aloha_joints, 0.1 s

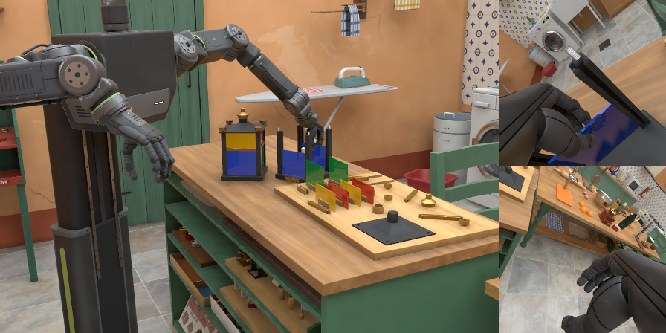R joints 112 96 -107 128 -97 59 -166, 416 -342 301, 0 0 -100, 94 34 0, 40, tips 13 13 104, 18 66 105, 3 66 106, -10 66 102, -23 68 92. L joints 37 99 -86 81 52 -35 96, 267 728 101, -4 1 -100, -23 -97 0, 3, tips 13 -31 105, 20 -47 106, 5 -47 106, -8 -36 47, -18 -35 42. Torso joints 861. Base. Camera 1060 -1078 572, -49 83 -26, 86 50 -3
[0.646, 1.733, -1.495, 1.420, 0.910, -0.609, 1.674, 0.04, 0.013, -0.031, 0.105, 0.020, -0.047, 0.106, 0.005, -0.047, 0.106, -0.008, -0.036, 0.047, -0.018, -0.035, 0.042, 1.949, 1.680, -1.864, 2.237, -1.701, 1.031, -2.893, 0.50, 0.013, 0.013, 0.104, 0.018, 0.066, 0.105, 0.003, 0.066, 0.106, -0.010, 0.066, 0.102, -0.023, 0.068, 0.092, 0.861, 0.000, 0.000, 0.000]

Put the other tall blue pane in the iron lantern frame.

[0.665, 1.816, -1.430, 1.496, 0.979, -0.673, 1.583, 0.14, 0.013, -0.026, 0.105, 0.020, -0.053, 0.106, 0.005, -0.053, 0.106, -0.008, -0.036, 0.048, -0.018, -0.035, 0.044, 1.949, 1.681, -1.864, 2.238, -1.701, 1.031, -2.894, 0.50, 0.013, 0.013, 0.104, 0.018, 0.066, 0.105, 0.003, 0.066, 0.106, -0.010, 0.067, 0.102, -0.023, 0.067, 0.092, 0.861, 0.000, 0.000, 0.000]
